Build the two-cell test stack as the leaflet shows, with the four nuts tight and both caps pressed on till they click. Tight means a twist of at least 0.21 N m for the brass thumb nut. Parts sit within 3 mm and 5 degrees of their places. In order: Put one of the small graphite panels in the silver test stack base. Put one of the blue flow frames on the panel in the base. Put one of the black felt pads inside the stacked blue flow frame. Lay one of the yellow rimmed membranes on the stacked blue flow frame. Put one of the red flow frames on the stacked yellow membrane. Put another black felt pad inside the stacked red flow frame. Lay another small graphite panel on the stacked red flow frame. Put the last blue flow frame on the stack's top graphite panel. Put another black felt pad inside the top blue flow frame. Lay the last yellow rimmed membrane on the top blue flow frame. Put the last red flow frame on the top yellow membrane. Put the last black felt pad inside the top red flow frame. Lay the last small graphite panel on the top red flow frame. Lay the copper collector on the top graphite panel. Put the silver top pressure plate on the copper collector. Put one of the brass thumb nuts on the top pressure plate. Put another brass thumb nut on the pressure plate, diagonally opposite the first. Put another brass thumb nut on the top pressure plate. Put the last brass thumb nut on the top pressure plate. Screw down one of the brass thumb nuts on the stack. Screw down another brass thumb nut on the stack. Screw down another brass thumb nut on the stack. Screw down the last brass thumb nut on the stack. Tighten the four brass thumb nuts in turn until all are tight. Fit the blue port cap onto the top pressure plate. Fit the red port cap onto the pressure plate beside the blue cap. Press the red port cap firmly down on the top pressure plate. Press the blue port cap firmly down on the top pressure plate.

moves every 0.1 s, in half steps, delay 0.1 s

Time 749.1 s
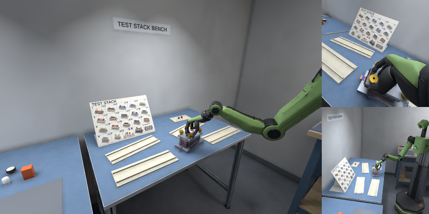C519 R548611444480596481432500574015t511530623i528562626m504559623r489543555e642585412

Rt500498500i501502500m500503500
Rt501498499i500503499m500504500
Rt503494500i500509500m500510501r500499503
Rt505493501i498509500m501513502r501498506
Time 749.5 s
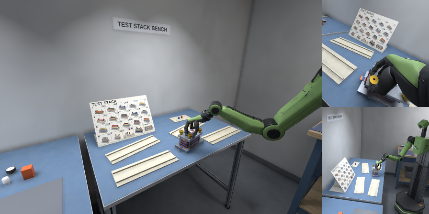C519 R548611444479596481433500574022t509526623i528564625m504562623r489543555e642585412

Rt506494501m502510502r501498508
Rt503498501i496502500m502503501
Rt501501500r500499505
hold
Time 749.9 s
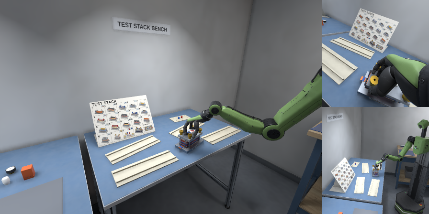C519 R547611444480596481433500574038t515520624i525572625m506573625r490541563e642585412

R500496500r500500502
R500488500
R500474500
R495468503510488498500
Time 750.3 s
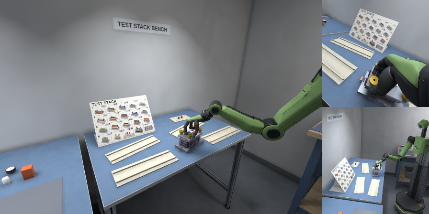C519 R547609444480596481433500574036t515521624i524572625m506572625r490540566e641585412

R484470510525468492500
R477482516536454485500
R473490517539450485500
R473496517541448484500
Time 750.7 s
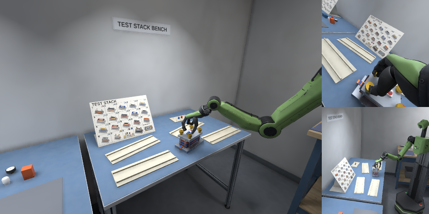C519 R544604447490599497416493554036t515521624i524572625m506572625r490540566e635581414

R475500516541448484500
R476502518541448484500
R475504516541448482500
R478512513536456485500
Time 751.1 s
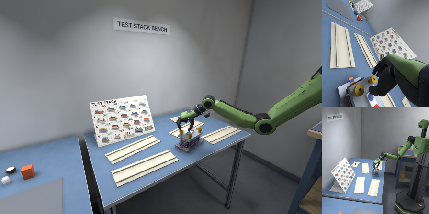C519 R539604452497597525401493515036t515521624i524572625m506572625r490540566e630577415

R484526510526468490500
R493534506517480494500
R499530502
R500520500
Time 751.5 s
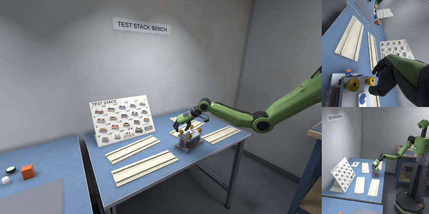C519 R536609455497591541400500493036t515521624i524572625m506572625r490540566e629576414

R500510498
hold
hold
Rt501500500
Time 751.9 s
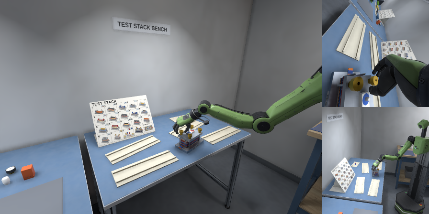C519 R536611455497591541400499493035t514522624i524572625m506572625r490540566e629577414

hold
Rt502500500
R500500498t502500501
R500500498500500500500
hold
Rt501500500
hold
Rt499506499i500496500m500496500
Rt499513500i500488500m500488500
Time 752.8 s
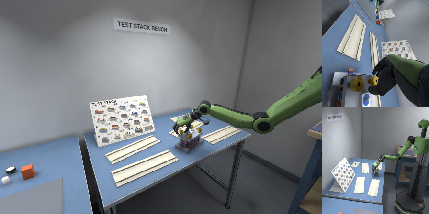C519 R536611455497591541400499493034t516523625i524571625m506571625r490540566e629577414

R502500501500502498500i500488500
Rt500503500m500492500
R499500502t501510496i499498498m500497497r500500499
R499500502498502500500t503525490i498492496m500490494r500500497
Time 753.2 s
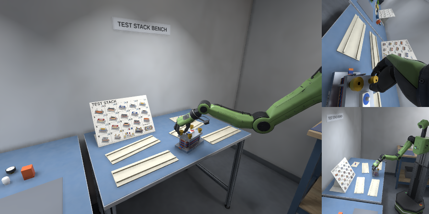C519 R536611455498591541400500494021t515528625i524563626m506564626r490540566e629576414

Rt504538481i497485493m499485491
R499498502494506501500m499484492r500500497
R497496503490514500500t504537482i497482493m499481491r500500497
R495494505480524501500t504536483
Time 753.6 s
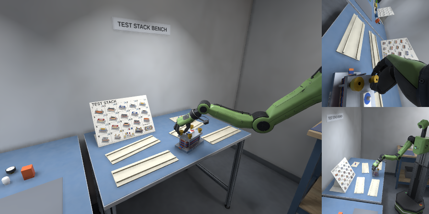C519 R537612455500593536400500499018t515531623i524563625m506565625r490540562e628576415

R496494507474534502500t505536483r500500497
R498494509472538504500t506537482r500500497
R498494511473540506500
R498494511473542508500t509538482r500501498
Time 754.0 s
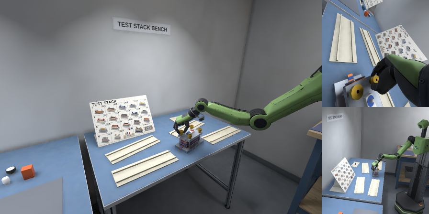C519 R536612455504599516403500525017t511530624i525560624m507565624r490540558e626573417

R500494510474542510500
R500494510476542512500
R503494512477542514500t514537482m499480491r500501499
R503494514477542516500
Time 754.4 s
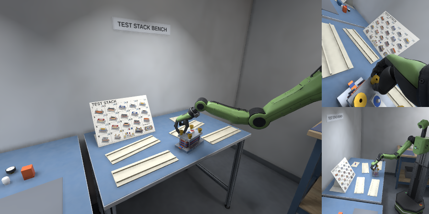C519 R536612455498600497415500552015t506532623i525559624m507565624r490542557e626573418

R505494513477542518500t518537482i496486494r500501499
R507496513478540520500t520537482
R507496513480538521500
R507498511484532518500t522537482i495484493m498479491r500501499
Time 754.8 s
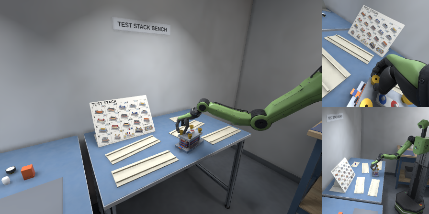C519 R536612456482597484433500574015t506532622i525561625m508564624r490543556e630576419

R506498507487524515500
hold
R501498504497506503500t523537482i496481492m496479490
R501498504
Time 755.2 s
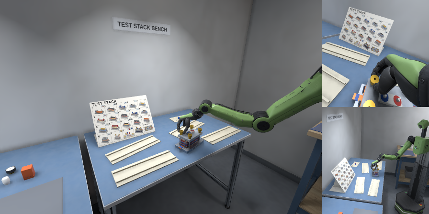C519 R537611456474595481440500580015t506533622i524562625m508564625r490543555e632577419

hold
Rt516529489i497485494m501486494
Rt505510497i498494498m502499499
Rt498499500i499500500m501505502
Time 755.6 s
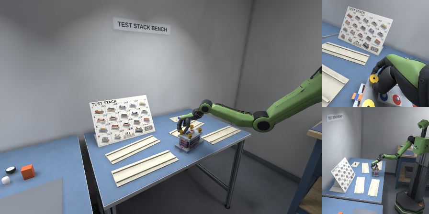C519 R537612456474595481441500581014t508533623i526563625m505560623r490543555e632577419

Rt498497500i499501500m501506502
Rt499496500i499502500m501507502
Rt500496499i499503499m501507500
Rt505491500i499508499m501509500r500498504
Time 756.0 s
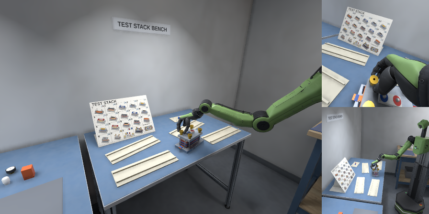C519 R537611456474595481441500581023t506528623i525565625m506567625r490543555e632577419

Rt508491501i499507500m501504500r500497506
Rt507495502r500498507
Rt505499501r500499506
Rr500500505
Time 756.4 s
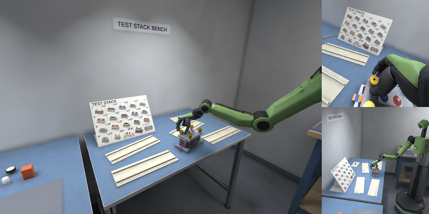C519 R537611456474595481441500581036t513521624i524572625m506571625r490541563e632577419

R500498500m500501500
R500492500
R500480500
R506472501503498497500
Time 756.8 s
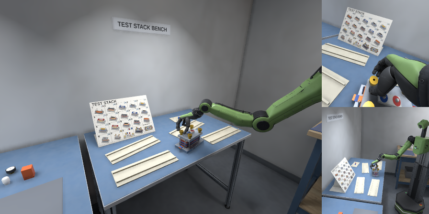C519 R537609456474595481441500581036t515521624i524572625m506572625r490541566e632577419

R530470505516482488500
R558474509530466479500
R575484511537458473500
R578496510539454472500
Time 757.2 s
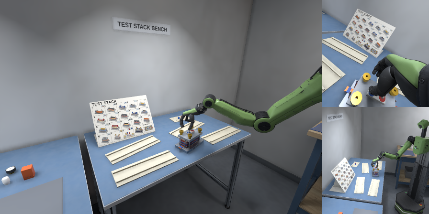C519 R548604459489599496426495567036t515521624i524572625m506572625r490541566e638580421

R580502508538454470500
R578506508536456469500
R561518506527466475500
R540530505517476484500
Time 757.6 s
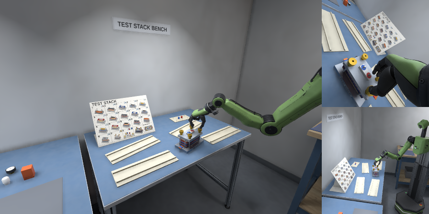C519 R565606461507598521408498539036t515521624i524572625m506572625r490541566e648585421

R521532503508488492500
R506526501
R500514500
hold
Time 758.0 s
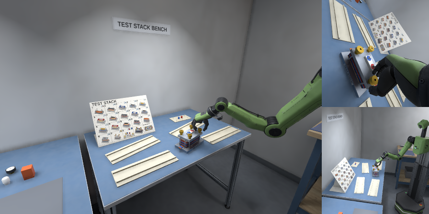C519 R567611462509596525406500534036t515521624i523572625m506572625r490541566e652586421

hold
R498502499t500507500i500492500m500492500
R498504499t500511500i500489500m500488500
Rt500511500i500488500m500488500
Rt500504501i500495500m500495500
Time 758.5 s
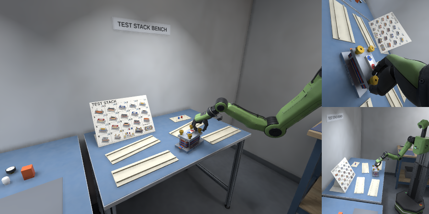C519 R567611462509596525406500534022t515527624i524564626m507564625r490541566e652586421

R500500500498502500500t501506498i500497499m500497498
Rt503522492i498490496m499489494r500500498
R500502502496506501500t504535484i497483493m499483491r500500497
R500500502493514504500t505538482i497482492m499481490
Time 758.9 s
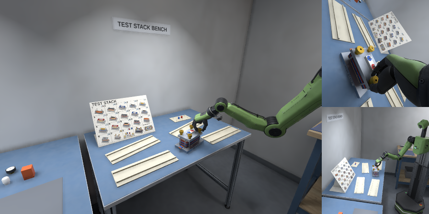C519 R567611462509597524407500536019t515528624i524562625m506563625r490541565e651586421

R501498504485524508500t505538482i497481492m499480490r500500497
R501498506481534508500r500500497
R501498506480536511500
R501498506480538513500t508538482i496483493m495479490r500500497
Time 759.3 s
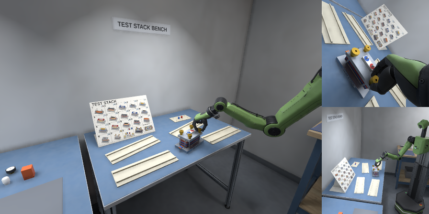C519 R567611462507599511415500553018t512529624i524560625m510564625r490541561e651585422

R504498507481538515500
R506498507483536516500
R506498507484536518500t513538482m502481491r500501497
R506498509484536520500
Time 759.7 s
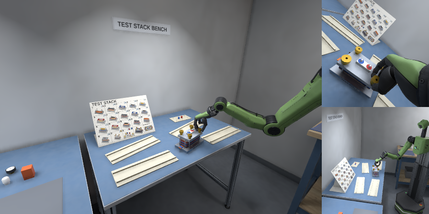C519 R567612462497600497433500574015t507531623i524559625m501562624r490541559e653586423

R508498508485536522500
R510500506485534524500t517537482i496482492r500501499
R508500506489528521500
R508500506492520516500
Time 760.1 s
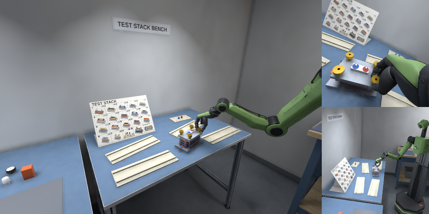C519 R567611462479597489453500588016t507531623i524561625m505563625r490542556e658587423

R505500503496512509500t519537482i497480491
hold
hold
R500500502t519537482i494479491
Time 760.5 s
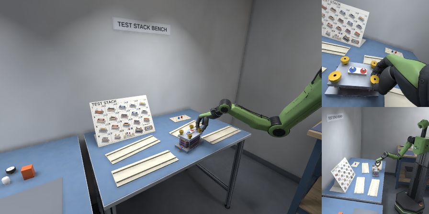C519 R568611463473595488459500591015t508531623i526561625m506562625r490543556e659587423

hold
Rt519537481i495478490
Rt511520494i499488496m500490496
Rt500501500i501499500m500499500
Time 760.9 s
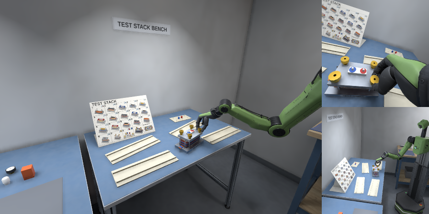C519 R568611463473596488459500591015t509531623i526561626m505562625r490543556e659587424

R496500499t498499500i499501500m500502500
Rt499498500i500502500m500503500
Rt501497500i500503500m500504500
R500500500500500500500t503493500i499509499m500508500r500499502
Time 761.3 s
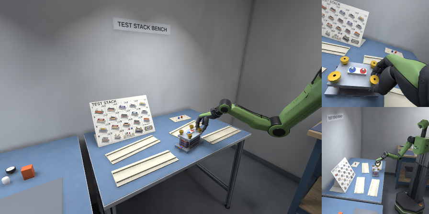C519 R568611463473595488459500591021t507528623i526563626m505564625r490543556e659587423

Rt506491500m500508500r500499505
Rt506494501i499506500m501505501r500497506
Rt504498501r500498506
Rm501500500r500499505
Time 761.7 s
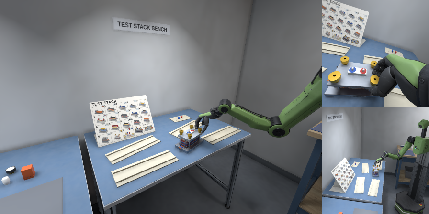C519 R568611463473595488459500591037t513520624i524572625m506572625r490540561e659587423

R500498500t501502500
R500496500t501501500r500501502
R500488500
R500478500500500498500r500500501
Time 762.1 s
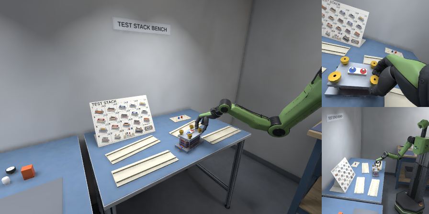C519 R568611463473595488459500591036t515521624i524572626m507572625r490540565e659587424

R492472494504490493500
R477472481513468487500
R464478468521452485500
R460490462523446482500
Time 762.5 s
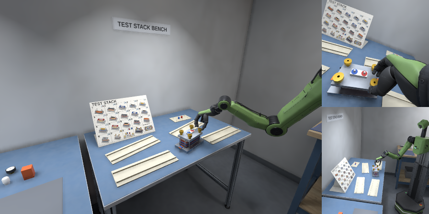C519 R565605460481598491446497584036t515521624i524572626m507572625r490540566e653586422

R460496462524444482500
R462500462525444484500
R462500462525444484500
R462500460525444484500
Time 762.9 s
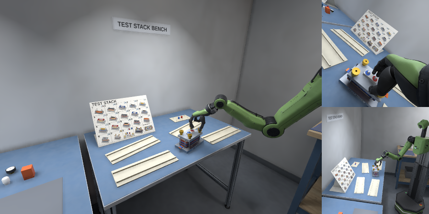C519 R557605453495600504416493554036t515521624i524572626m507572625r490540566e644585416

R461502458525444484500
R462502460525444486500
R469510466522452489500
R480526476515468492500
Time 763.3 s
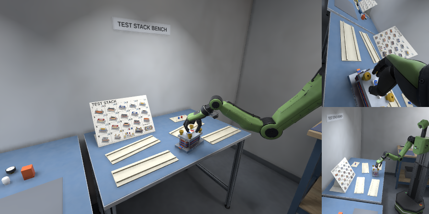C519 R549605445501597523401498514036t515521624i524572626m507572625r490540566e637583410

R489534486509482496500
R496530493
R500520498
hold
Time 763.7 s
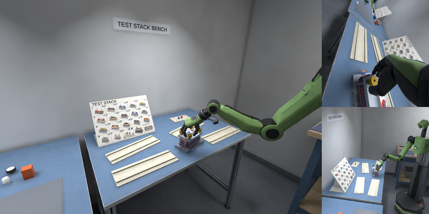C519 R547611443501596529400500502036t515521624i524572626m507572625r490540566e637584408

R500500500500500500500
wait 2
Rt500508500i500490500m500492500
R500496498498502500500t500512500i500487500m500488500
Rt500512500i500487499m500488500
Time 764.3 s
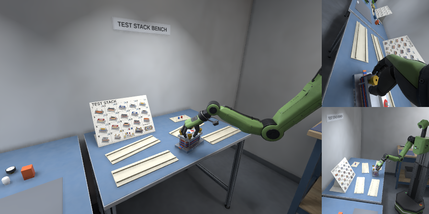C519 R547612443501596528400500503028t515525624i524567626m507568625r490540566e637584408

R498498500t500505500m500498500
Rt501508497i499496498m499496498
R500500502498502500500t503524491i497490496m499490495r500500498
R500500502494508499500t505538483i496483493m499483491r500500497
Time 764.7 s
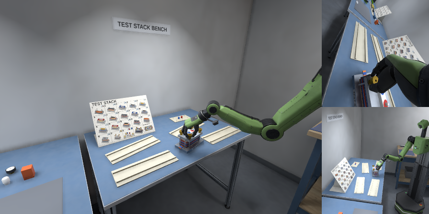C519 R547611443501596528400500503020t515528625i525561626m506564626r490540566e637584408

R499498502490514500500t505540481i496481492m499481490
R499498504484522502500i496480492m499480490r500500497
R499498506479530505500i497481492r500500497
R500496508477536506500
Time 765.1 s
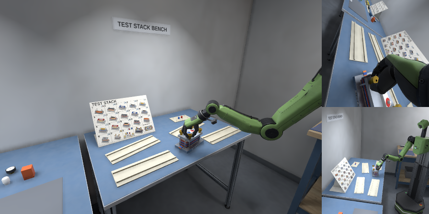C519 R547611443503598518401500516018t512529624i523560625m508564625r490540562e636583410

R500496510477538506500t509540481i498482493r500500497
R502498510477538507500
R504498507478538509500t512540480i495485493m496479490r500501497
R504498507478538511500
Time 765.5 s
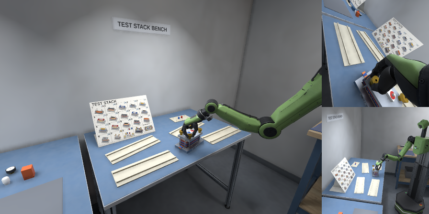C519 R547611443500600500409500542016t509530624i526557625m509565625r490540559e636582411

R504498509480536513500
R505498511481536515500t517538481i496484493m498478490r500501499
R507498511481536517500
R507498511483530514500t519538481i496483492
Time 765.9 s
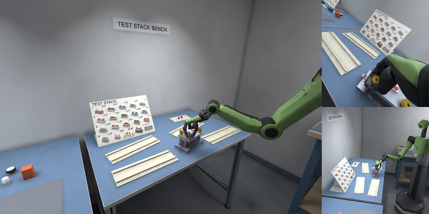C519 R547611443489598486423500564015t507531623i525558625m505565625r490542557e640584412

R504498509488522511500i495482492r499501499
R502498508494512508500
R502498508
Rt519537481i496480490
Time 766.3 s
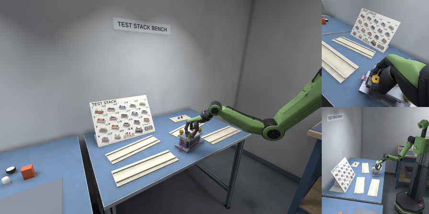C519 R547611443480596481432500573015t508532623i524560626m503564625r489543556e641585411

hold
Rt515529489i497484493m502484493
Rt505511497i499495498m501495498
Rt499500499i499501500m500501500
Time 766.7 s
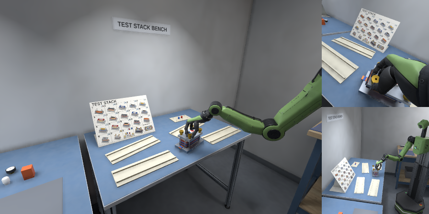C519 R547611443480596481432500573016t510531623i525560626m503564625r489543556e641585411

Rt499498499i499502500m499502500
Rt499498500i499503500m499504501
Rt500498500i499503500m499505501
Rt503492500i500511499m501509500r500498504
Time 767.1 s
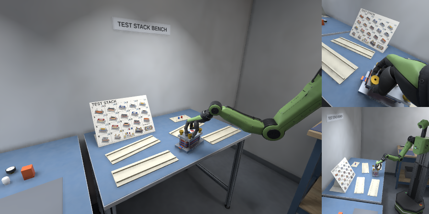C519 R547611444480596481432500574023t508527623i524563626m503567625r489543556e642585412

Rt506492501i500510499m503505500r501498506
R500500498t505495501i500506500m503502500r501497507
Rt504500501m502499500r500499506
Ri500499500m501499500r500500504
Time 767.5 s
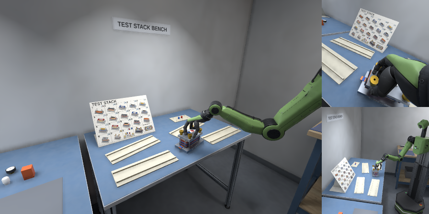C519 R547611444480596481432500574038t513520624i524573625m505573625r490540562e642585412

R500498500
R500492500
R500480500r500500501
R499468502503496497500
